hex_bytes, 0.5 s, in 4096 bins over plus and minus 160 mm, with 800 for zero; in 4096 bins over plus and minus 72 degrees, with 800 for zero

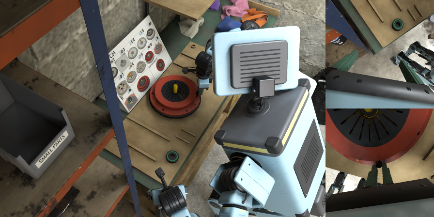R 186 1153 909, 0 100 0, -4 0 100, 14. L 10 1083 381, -9 88 47, 98 0 19, 110. Base. Camera 1237, 0 82 57, 100 0 0

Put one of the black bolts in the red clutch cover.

80A81880B802800634FFF800800800800800800000800800800
